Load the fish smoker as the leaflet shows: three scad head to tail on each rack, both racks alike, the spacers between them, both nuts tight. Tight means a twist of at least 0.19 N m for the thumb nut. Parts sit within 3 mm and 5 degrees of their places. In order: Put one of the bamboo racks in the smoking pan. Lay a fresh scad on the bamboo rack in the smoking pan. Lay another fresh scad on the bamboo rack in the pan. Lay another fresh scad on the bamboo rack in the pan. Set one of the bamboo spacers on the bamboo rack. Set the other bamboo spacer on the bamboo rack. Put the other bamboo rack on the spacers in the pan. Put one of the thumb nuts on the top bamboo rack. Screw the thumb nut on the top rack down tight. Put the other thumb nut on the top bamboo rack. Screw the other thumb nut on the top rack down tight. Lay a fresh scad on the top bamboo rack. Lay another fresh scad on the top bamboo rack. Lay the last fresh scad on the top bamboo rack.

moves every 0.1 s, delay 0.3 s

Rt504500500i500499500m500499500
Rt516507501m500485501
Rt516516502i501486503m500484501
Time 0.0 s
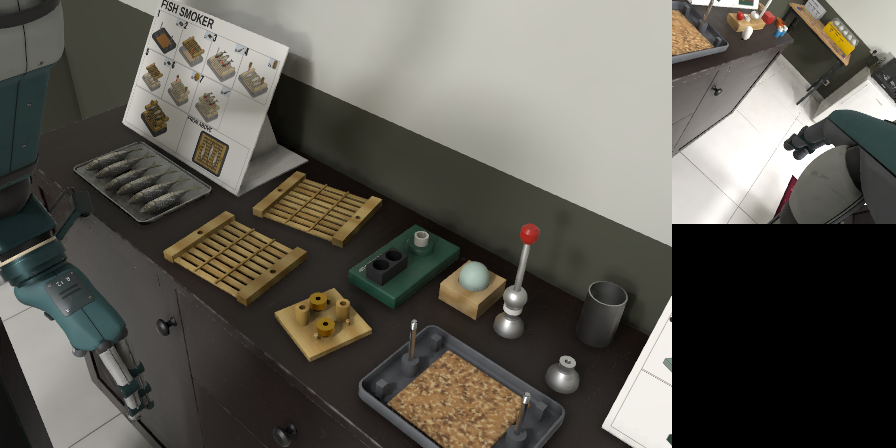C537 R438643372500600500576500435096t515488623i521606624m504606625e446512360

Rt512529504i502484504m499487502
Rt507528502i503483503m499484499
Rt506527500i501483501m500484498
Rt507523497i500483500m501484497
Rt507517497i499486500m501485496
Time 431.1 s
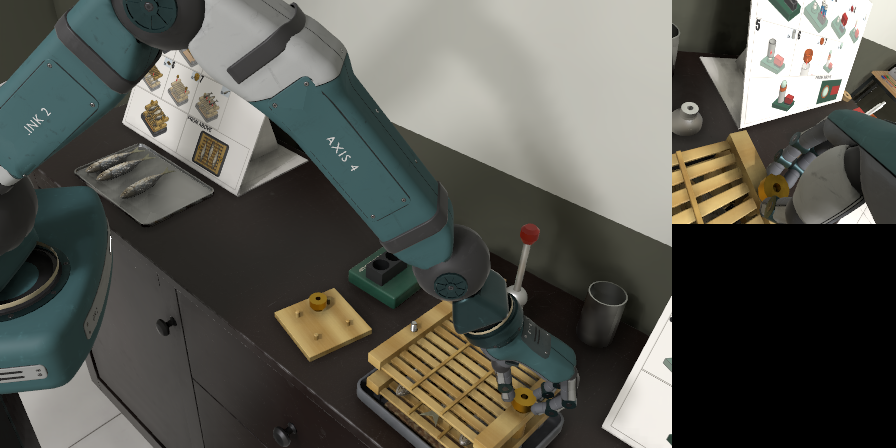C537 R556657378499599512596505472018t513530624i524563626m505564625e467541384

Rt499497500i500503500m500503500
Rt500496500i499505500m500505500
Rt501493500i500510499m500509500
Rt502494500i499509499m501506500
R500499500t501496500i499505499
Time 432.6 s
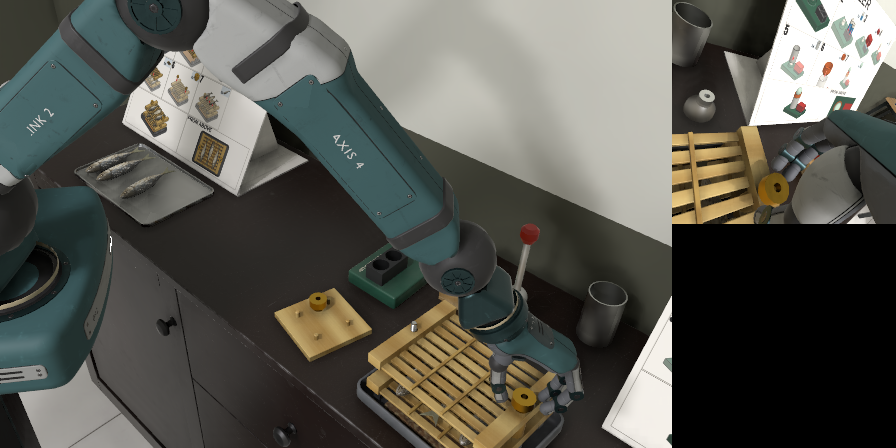C537 R556658378495600497600505492036t515521624i523572625m506572626e468542385

R499500502492487499500
R499501502492489499500
R499501502493490499500
R500500501496494500500
R500500500499498500500
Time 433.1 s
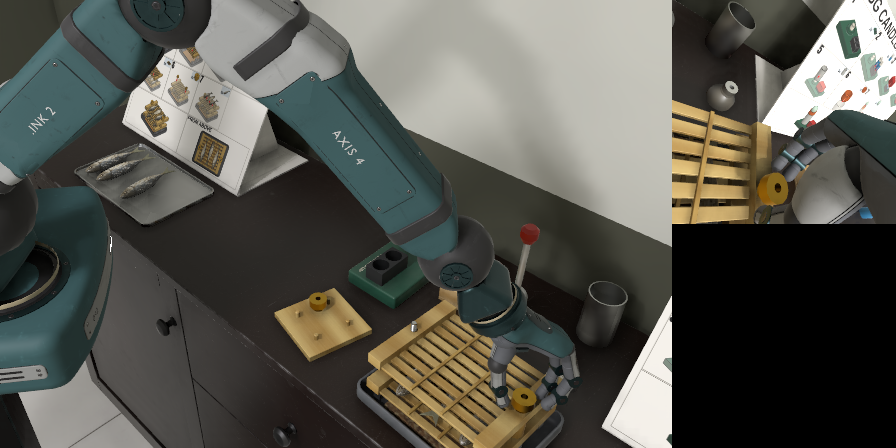C537 R556658378498598480599505516036t515521624i523572625m506572626e467541386

R500500500
hold
hold
hold
hold
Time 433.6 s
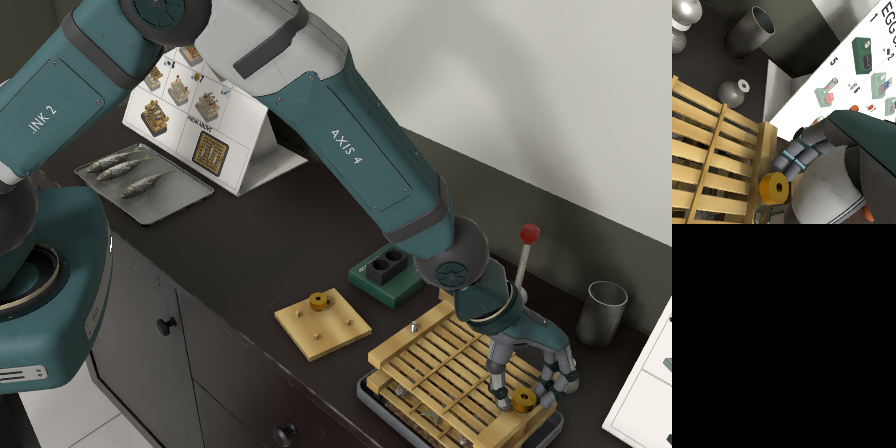C537 R556658378501597475597505523036t515521624i523572625m506572626e467541386

R500501500
hold
hold
R500499500
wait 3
Rt500504500i500496500m500494499
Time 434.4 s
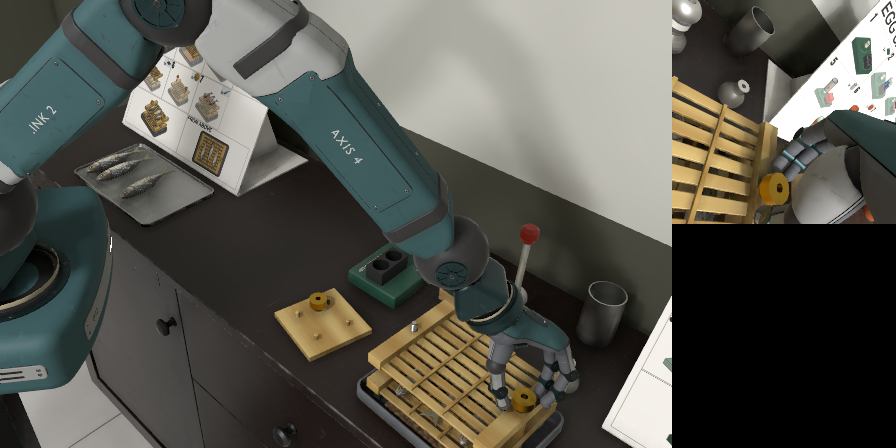C537 R556658378501597475597505523036t515521624i523572625m506572626e467541387

hold
Ri500496500
Rt500503500i500496500m500496500
Rt500503500i500496500m500496500
Ri500496500m500496500
Rt500503500i500498500m500501500
R500500500t501504499i500498499m500498499
Rt502516496i499493498m500492497
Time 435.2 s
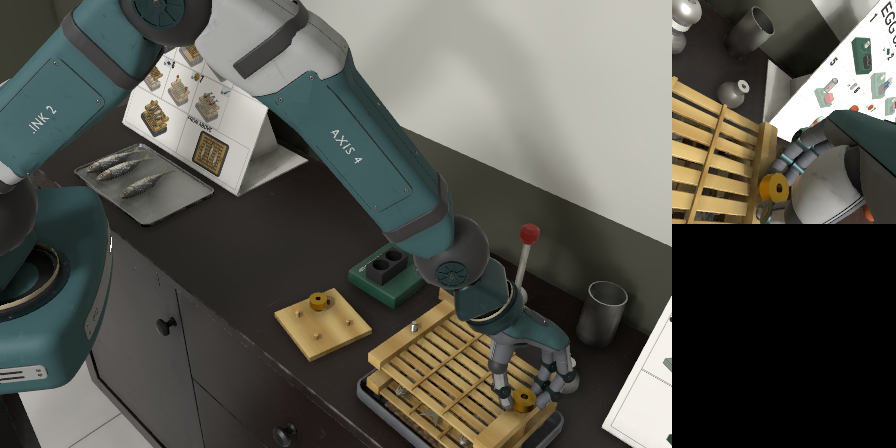C537 R556658378501597475597505523024t515527624i524565625m506565625e467541387

Rt503525491i498488496m499487495
R500499500501501500500t502520494i499490497m499490496
R500499500502503500500t502521493i499490497m499490496
R501499499504505501500t503523492i498488496m500488495
R501499499505507501500t504526490i498487496m500487494
R501499498505507501500t504529489i498487496m500486494
R500499498505507501500t505529489
R500499498505508500500
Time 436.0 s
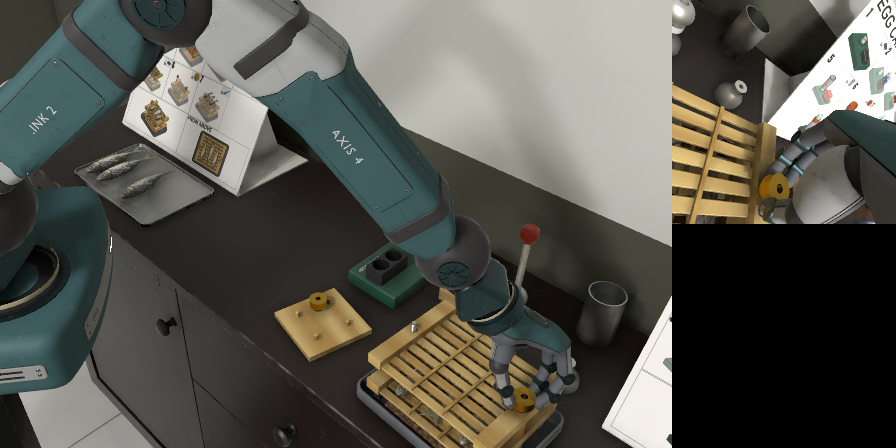C537 R556658378498598479598505518020t514529624i524563625m506563625e468542386

R500499498505508500500
R500499497505508500500
R500500497505509500500t508529489
R500499497505509500500
R500499497505509500500t510530488
